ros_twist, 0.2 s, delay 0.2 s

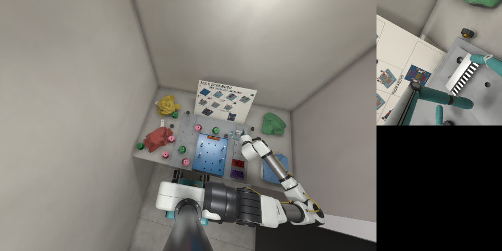R 534 -324 865, 78 -2 -62, -62 3 -78, 117, tips 0 52 155, 62 36 200, -62 36 199. Base. Camera 42 0 1919, 40 7 -92, 16 -99 -1

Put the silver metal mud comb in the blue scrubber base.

twist: {linear: {x: -0.017, y: -0.042, z: 0.000}, angular: {x: -0.14, y: -0.49, z: -0.05}}
gripper: {position: 0.119}
thumb: {thumb_x: 0.000, thumb_y: 0.000, thumb_z: 0.000}
index: {index_x: 0.000, index_y: 0.000, index_z: 0.000}
middle: {middle_x: 0.000, middle_y: 0.000, middle_z: 0.000}
cmd_vel: {linear: {x: 0.000, y: 0.000}, angular: {z: 0.00}}
